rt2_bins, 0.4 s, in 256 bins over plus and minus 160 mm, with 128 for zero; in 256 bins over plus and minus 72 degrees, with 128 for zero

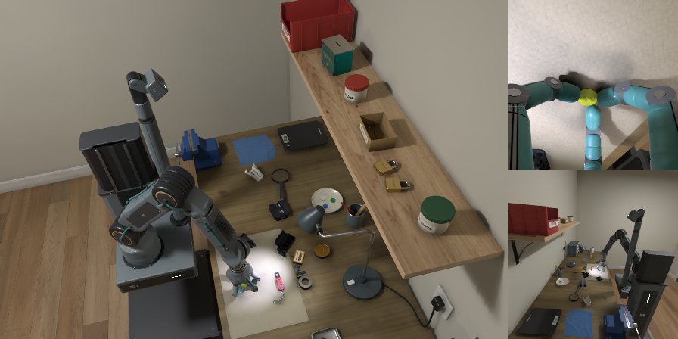R 283 351 2, -1 0 -100, -8 -100 0, 18, tips 0 -24 131, 12 7 130, -12 7 130. Camera 1049 348 1469, -67 9 -74, 21 97 -8

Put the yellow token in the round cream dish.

0 128 128 148 128 128 128 250 128 130 129 126 127 128 129 128 128
